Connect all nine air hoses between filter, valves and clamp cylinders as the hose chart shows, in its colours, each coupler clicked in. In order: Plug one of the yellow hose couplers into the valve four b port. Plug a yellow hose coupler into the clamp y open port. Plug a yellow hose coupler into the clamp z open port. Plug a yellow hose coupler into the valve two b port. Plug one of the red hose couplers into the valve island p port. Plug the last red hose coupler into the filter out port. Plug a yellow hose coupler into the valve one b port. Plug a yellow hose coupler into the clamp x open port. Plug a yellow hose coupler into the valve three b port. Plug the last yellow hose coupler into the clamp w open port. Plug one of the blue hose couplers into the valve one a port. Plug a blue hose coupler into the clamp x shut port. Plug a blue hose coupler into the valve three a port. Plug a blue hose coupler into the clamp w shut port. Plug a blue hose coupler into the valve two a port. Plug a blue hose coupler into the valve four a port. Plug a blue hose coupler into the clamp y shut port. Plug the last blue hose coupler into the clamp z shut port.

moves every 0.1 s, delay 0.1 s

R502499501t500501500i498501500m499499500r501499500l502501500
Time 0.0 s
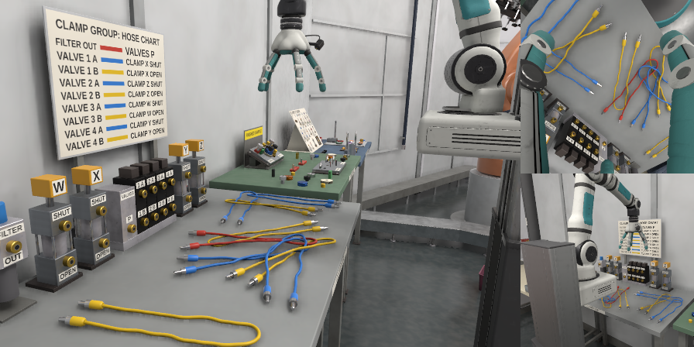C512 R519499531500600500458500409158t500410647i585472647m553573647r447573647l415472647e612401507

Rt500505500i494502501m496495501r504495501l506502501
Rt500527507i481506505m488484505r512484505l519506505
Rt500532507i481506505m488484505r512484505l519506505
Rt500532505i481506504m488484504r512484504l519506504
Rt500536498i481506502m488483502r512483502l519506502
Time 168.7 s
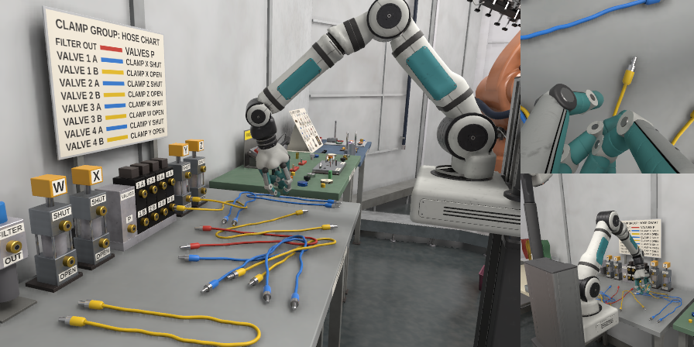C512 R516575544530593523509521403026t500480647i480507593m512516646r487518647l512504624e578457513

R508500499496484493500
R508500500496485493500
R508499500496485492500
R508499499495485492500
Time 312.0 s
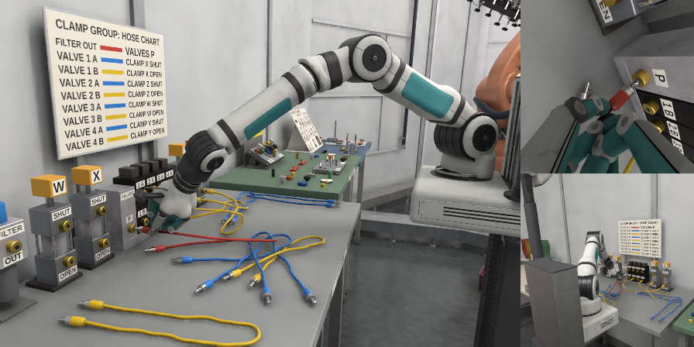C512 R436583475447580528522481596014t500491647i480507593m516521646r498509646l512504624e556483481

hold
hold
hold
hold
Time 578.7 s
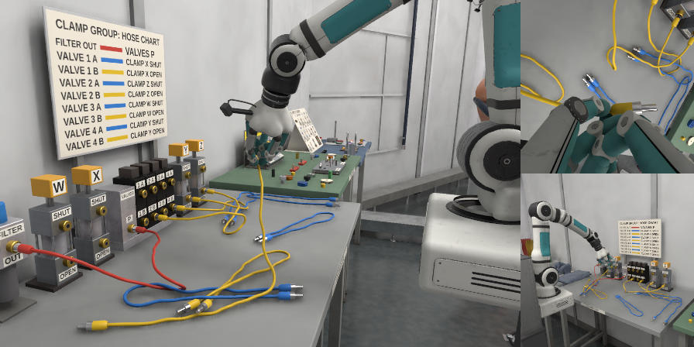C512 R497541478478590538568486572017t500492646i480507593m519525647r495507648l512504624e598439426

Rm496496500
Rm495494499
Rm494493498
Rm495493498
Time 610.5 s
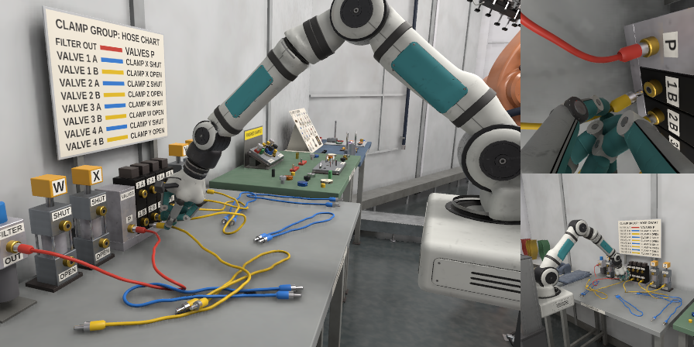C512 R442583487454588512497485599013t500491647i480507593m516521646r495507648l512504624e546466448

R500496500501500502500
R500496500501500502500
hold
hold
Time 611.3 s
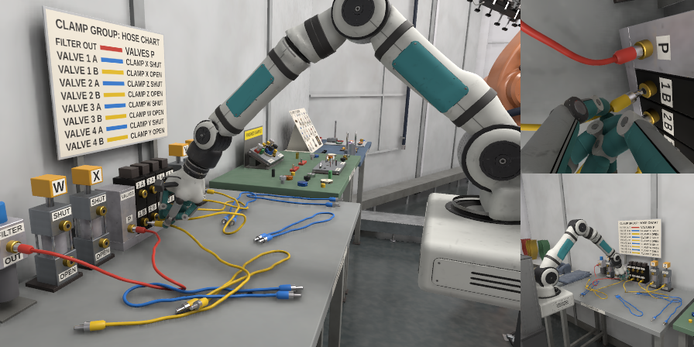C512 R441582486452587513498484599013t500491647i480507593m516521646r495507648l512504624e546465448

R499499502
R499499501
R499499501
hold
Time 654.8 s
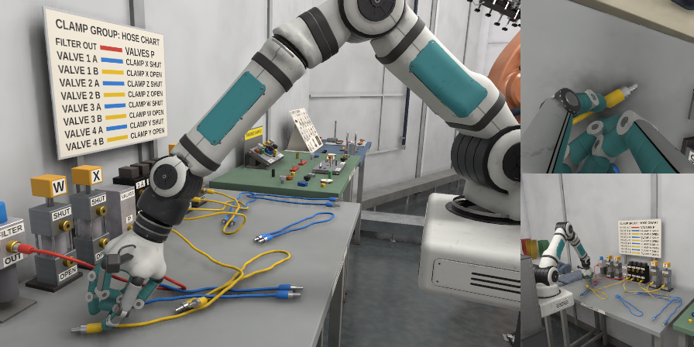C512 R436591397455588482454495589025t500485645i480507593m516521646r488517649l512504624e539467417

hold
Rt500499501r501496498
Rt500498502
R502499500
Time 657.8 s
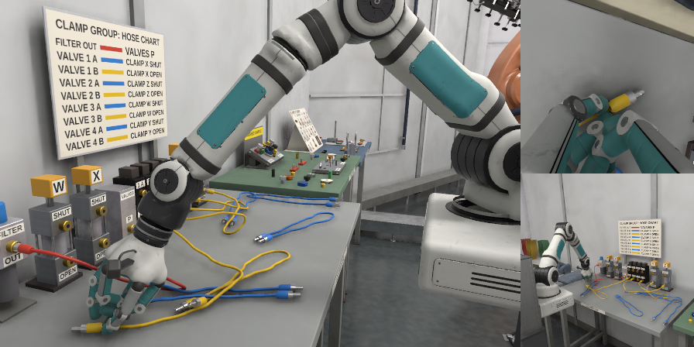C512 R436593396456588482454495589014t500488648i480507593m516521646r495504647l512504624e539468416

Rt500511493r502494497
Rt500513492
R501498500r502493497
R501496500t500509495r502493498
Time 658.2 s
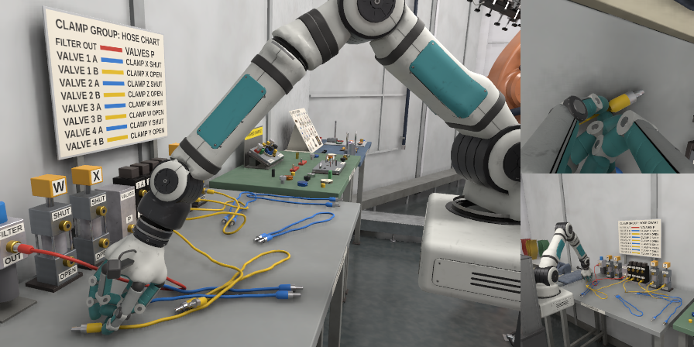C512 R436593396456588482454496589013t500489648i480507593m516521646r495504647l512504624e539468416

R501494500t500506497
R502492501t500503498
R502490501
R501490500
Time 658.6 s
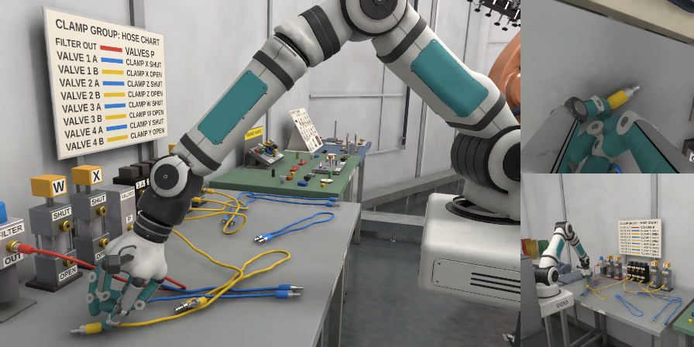C512 R437590396456588482454496589012t500491647i480507593m516521646r494503648l512504624e540467417

R501492500t500503498
R501494501
R501496501
hold
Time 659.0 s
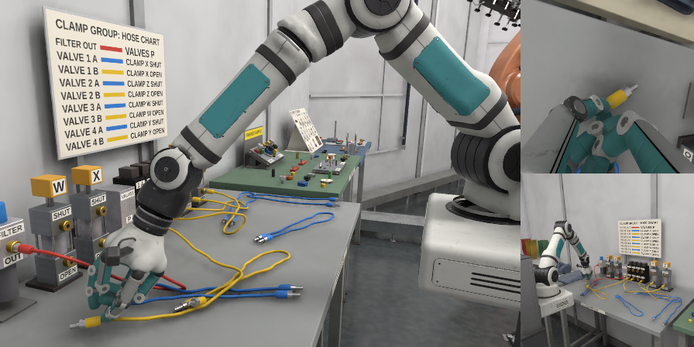C512 R437588396456588482454495589012t500491647i480507593m516521646r494503648l512504624e541466417

hold
hold
hold
R502497501500500501500
R502494502500500502500
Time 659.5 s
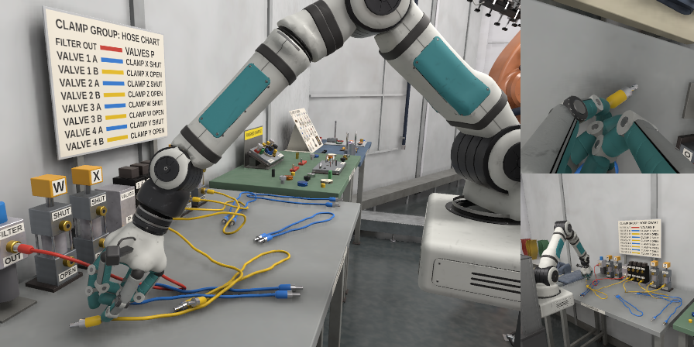C512 R436588396456588482454496589012t500491647i480507593m516521646r494503648l512504624e541466417

R503491504501500504500
R505489505501500505500
R505486506501500505500
R505484507501500506500
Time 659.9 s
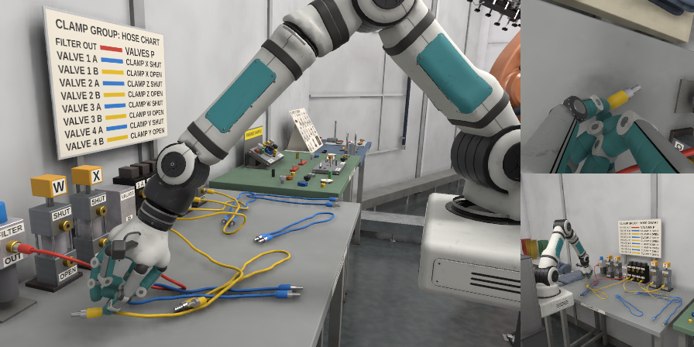C512 R437584397451585483455492589011t500491646i480507593m516521646r494502648l512504624e545462417

R505484508501500506500
R505484508500500506500
R504484508500500506500
R504484509501500505500
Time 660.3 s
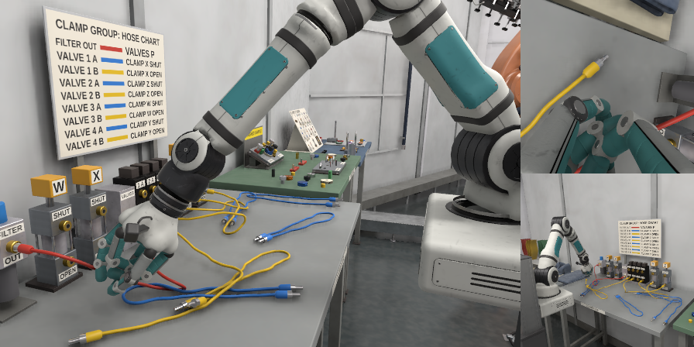C512 R439577400443581483456487589011t500492646i480507593m516521646r495501647l512504624e550457419

R504486509501501504500
R502488511500502504500
R501491513500502503500
R500493515501502502500
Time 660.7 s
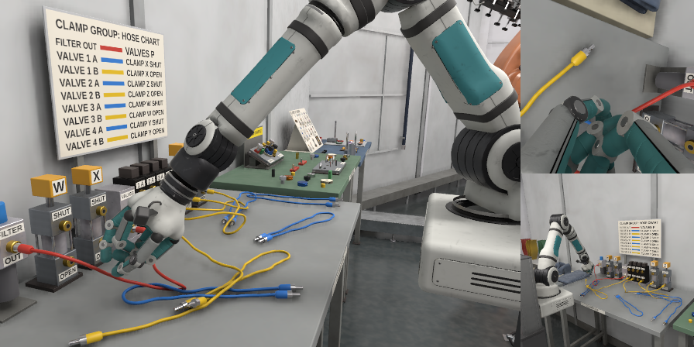C512 R439571405438577485458483589011t500492646i480507593m516521646r495501647l512504624e554455420

R500495516501503502500
R499495516501504501500
R499495517501504501500
R499495517501504501500
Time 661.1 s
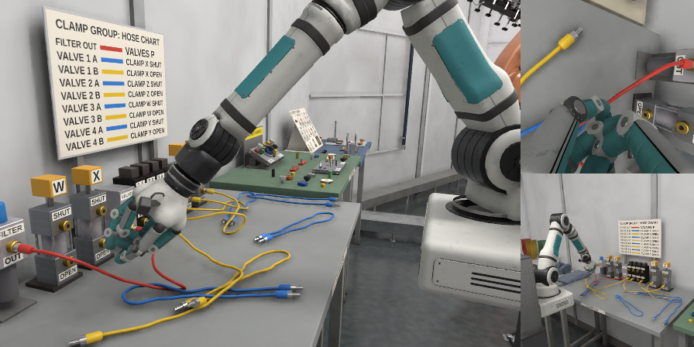C512 R438569412436576489463481591011t500492646i480507593m516521646r495501647l512504624e555454422

R500496517501504501500
R499496517501504500500
R499497517501505500500
R499498516500506499500
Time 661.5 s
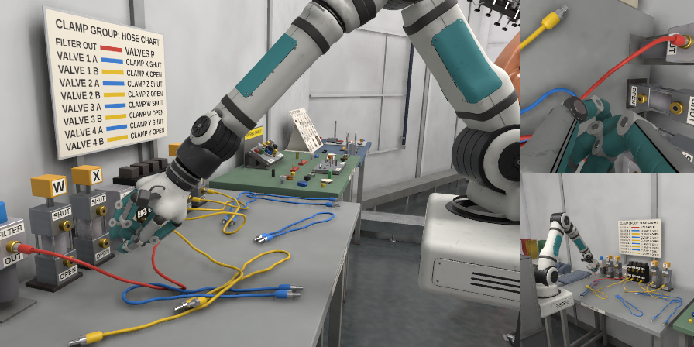C512 R437568419435576494468480593011t500492646i480507593m516521646r495501647l512504624e556454424

R498499516500506499500
R498499516501506499500
R498499517501506498500
R498499518501507498500
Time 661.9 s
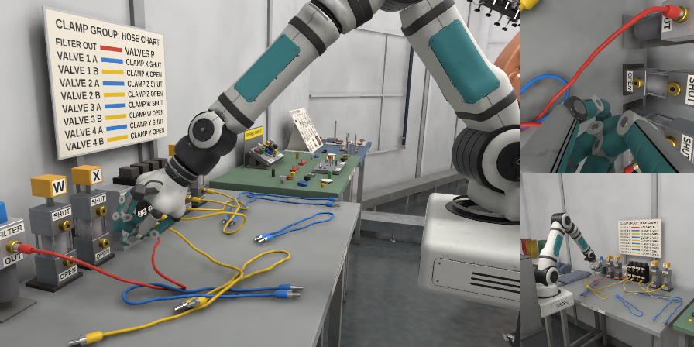C512 R436568426435576499476480595011t500492646i480507593m516521646r495501647l512504624e555454425

R498500518500507499500
R499499515500506499500
R499499511500504499500
R500498508500503500500
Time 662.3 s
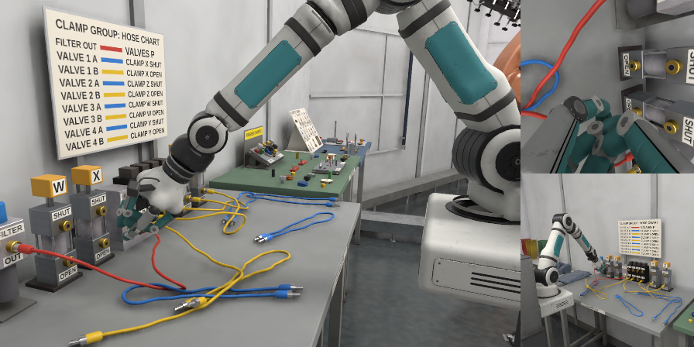C512 R435568433437578505484481597011t500492646i480507593m516521646r495501647l512504624e553455426

R501498505
hold
R501499501
hold
Rt500501499r501499498
R501498501t500493500r498509502
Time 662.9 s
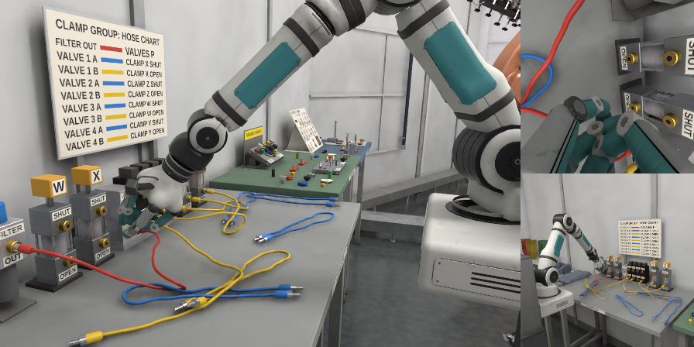C512 R434568434437578507486481597011t500492646i480507593m516521646r495501647l512504624e553455427

hold
Rt500496499r498509501
Rr496507501
Rr495507501
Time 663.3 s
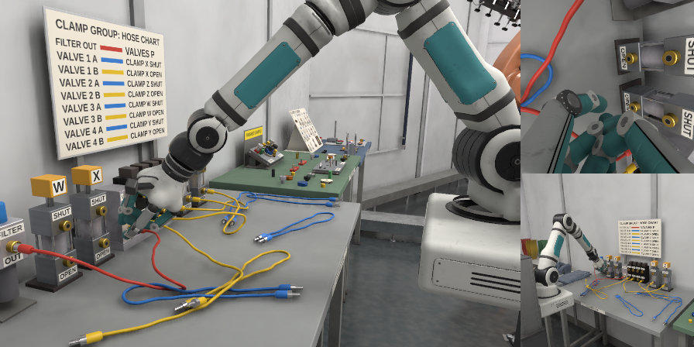C512 R434568434437578507486481597019t500486645i480507593m516521646r493509648l512504624e553455427

Rr497504500
Rr499501498
hold
Rt500499501r501499498
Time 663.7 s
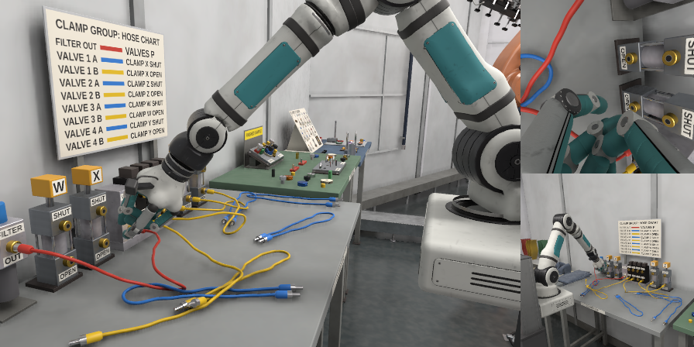C512 R434568434437578507486481597022t500487645i480507593m516521646r490513648l512504624e553455427

Rt500498501
Rt500497502
Rt500498501
hold
R502499497500499500500
R503499492500497500500
R504499484500494499500
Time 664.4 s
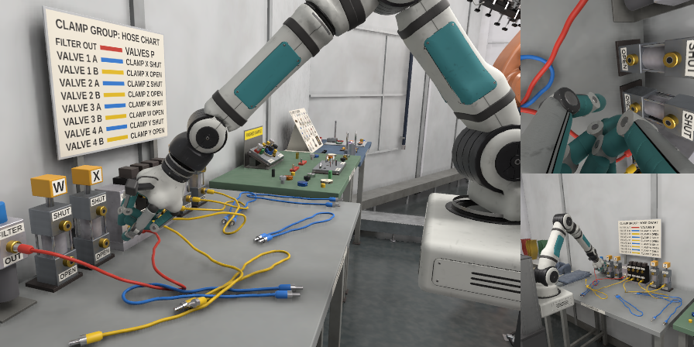C512 R435568432437578505484480597023t500484646i480507593m516521646r491513646l512504624e554455426

R506500475500491498500
R507500468500489498500
R508500465500488498500
R507502464500488497500
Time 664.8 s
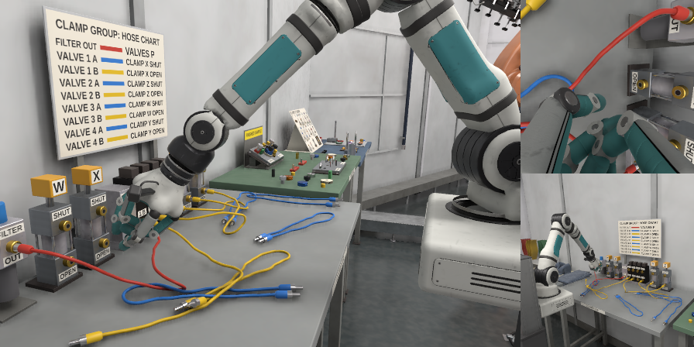C512 R437568421439579497471481594023t500484646i480507593m516521646r491513646l512504624e554454424

R507504465500488496500
R506508467501488496500
R505512469501488495500
R504514469501489494500
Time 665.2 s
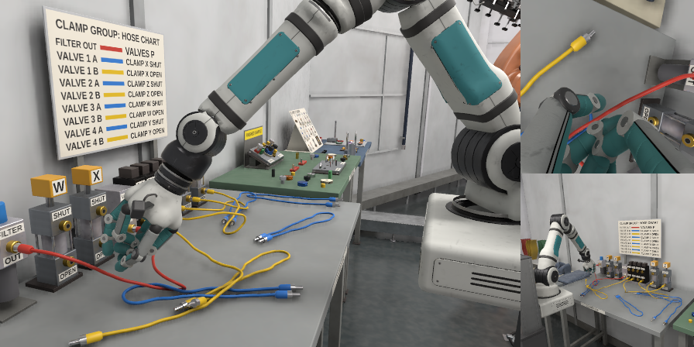C512 R439572406446583488453482587023t500484646i480507593m516521646r491513646l512504624e553455420

R504515471502490494500
R503515476502492495500
R502515482501494496500
R501514490500496498500
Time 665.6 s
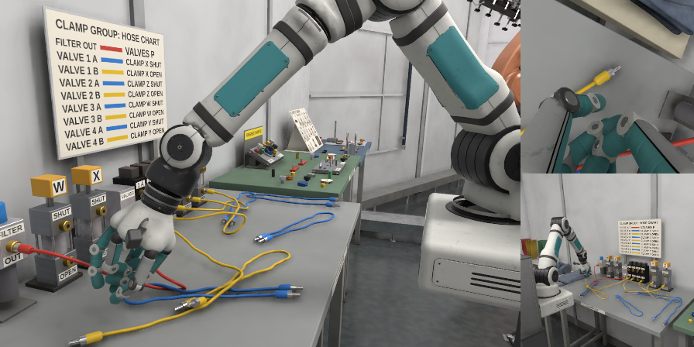C512 R440580393456588483440485578023t500484646i480507593m516521646r491513646l512504624e547461415

R499514496
R499514499
R499513499
R500510500
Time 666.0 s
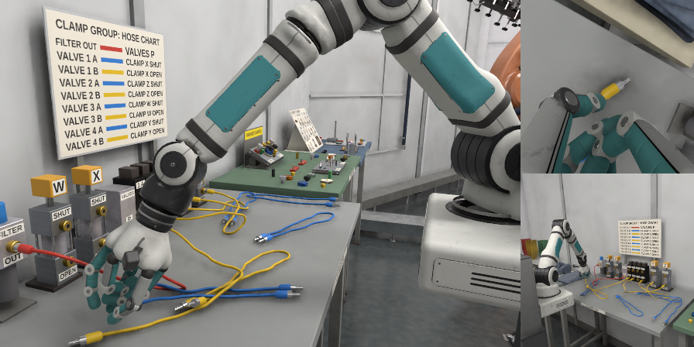C512 R439587391456588482438485577023t500484646i480507593m516521646r491513646l512504624e543464415

R500506500
R500502500
hold
R501499501
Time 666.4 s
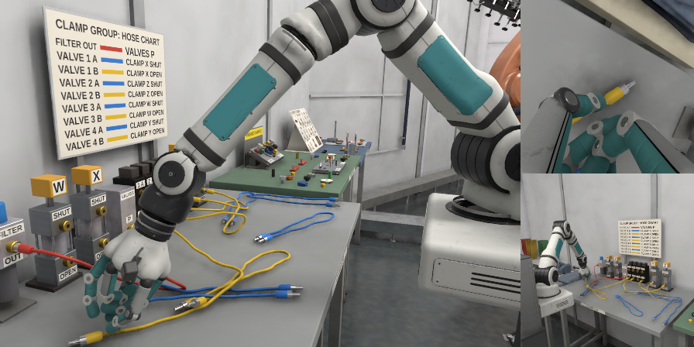C512 R439589391456588482438485577023t500484646i480507593m516521646r491513646l512504624e542465414

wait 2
R501500500500499500500
R501501500500498500500
R500503500501496500500
R498505500502494501500
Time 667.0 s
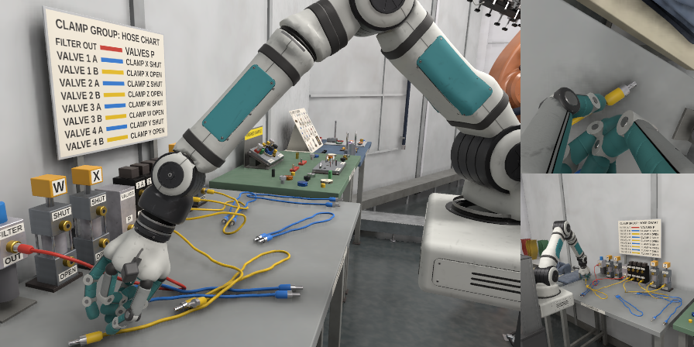C512 R439590391457588482437485576023t500484646i480507593m516521646r491513646l512504624e541466414

R498505501502495501500
R500504501501497501500
R501503501
R501503501500499500500
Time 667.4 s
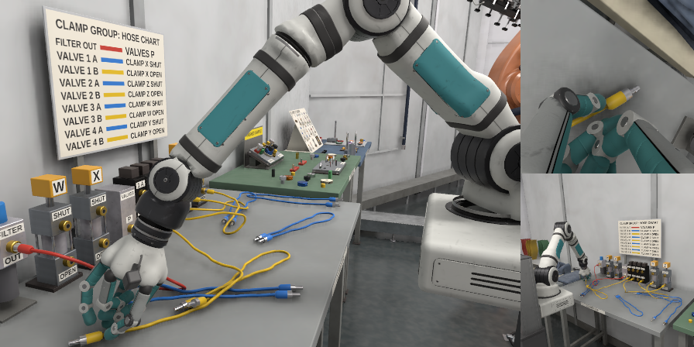C512 R438592391457588481432482571023t500484646i480507593m516521646r491513646l512504624e539468414

R501502500
R501501500
Rt500500501
R501501501t500501500
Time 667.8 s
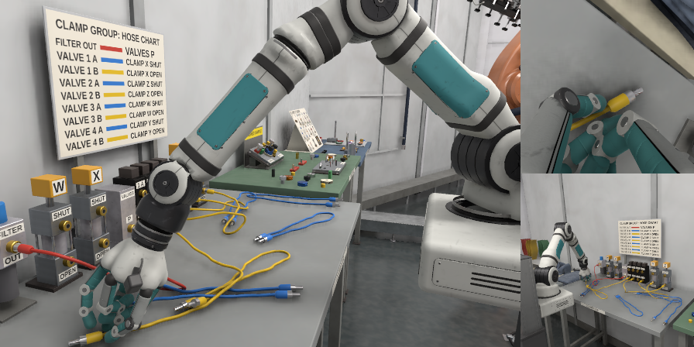C512 R438593391457588481432483571022t500485646i480507593m516521646r491513646l512504624e539468414

hold
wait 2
R501500501498500499500t500499500r499501501
R500499501495500498500
R499499500495500497500t500499498r498502502
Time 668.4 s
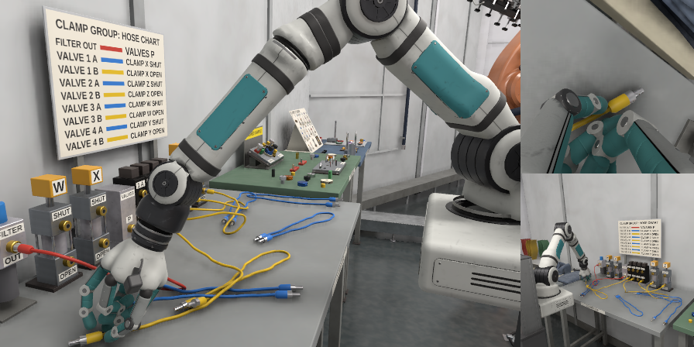C512 R438593391458588480431484571021t500486645i480507593m516521646r491513646l512504624e539469415

R500500500496500498500t500499500r497503503
R501501500497500499500t500499501
Rr495504503
Rt500499501r494504503
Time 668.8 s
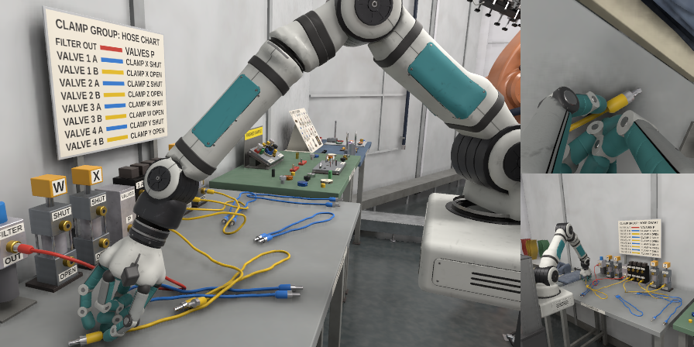C512 R437593391461588474431490572022t500485645i480507593m516521646r492513647l512504624e538470416

R501502499t500499501r493505503
Rr492505503
R501502500r491506503
Rr491506503
R501503500r490506504
R502503500t500501499
Rt500502499r492504504
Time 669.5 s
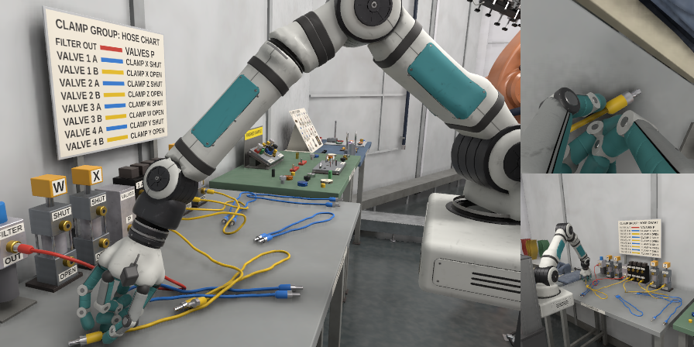C512 R437593391460588474431490572022t500485646i480507593m516521646r491513646l512504624e537470416

R502503500r493502504
Rt500500501r494501503
Rt500499501r494500503
Rr494500503
R502502499t500499500
R502501499r493501504
Rr492503504
Rr491504503
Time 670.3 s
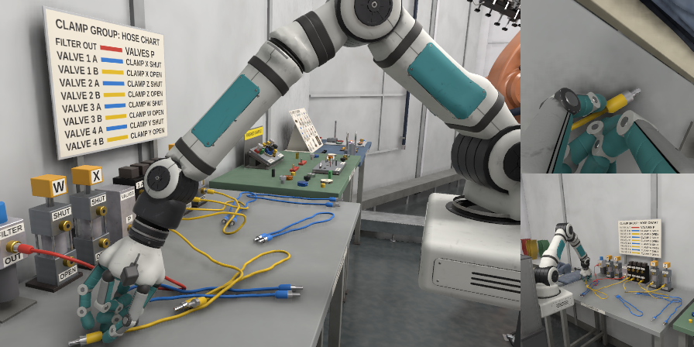C512 R437593391460588474431490572022t500484646i480507593m516521646r491512647l512504624e538470416

Rr491505503
Rr491506502
Rt500508500r496502501
Rr504493499
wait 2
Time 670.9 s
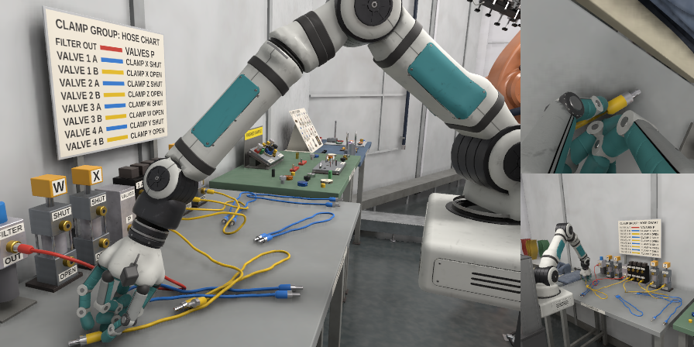C512 R437593391461588474431490572016t500491647i480507593m516521646r493510646l512504624e537470416

Rr502496499
Rt500502499r502495499
Rt500504499
Rt500508496r503495499
